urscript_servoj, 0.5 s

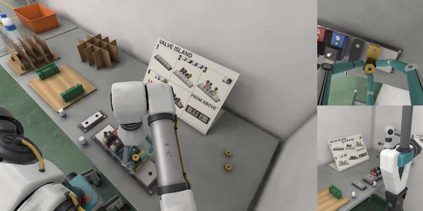R joints 39 80 -19 135 -84 108 -28, 299 -302 108, -2 0 -100, -20 -98 0, 31, tips 0 -22 200, 19 11 199, -19 11 199. Torso joints 303. Base. Camera 134 -532 696, 51 42 -75, 65 -76 2
servoj([0.6734, 1.3907, -0.3339, 2.3521, -1.4738, 1.8834, -0.4916])
rq_move(209)
set_thumb([0.000, -0.022, 0.200])
set_index([0.019, 0.011, 0.199])
set_middle([-0.019, 0.011, 0.199])
set_torso([0.303])
set_base([0.000, 0.000, 0.0000])

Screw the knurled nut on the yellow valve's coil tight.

rq_move(244)
set_thumb([0.000, -0.009, 0.197])
set_index([0.008, 0.005, 0.197])
set_middle([-0.006, 0.004, 0.197])
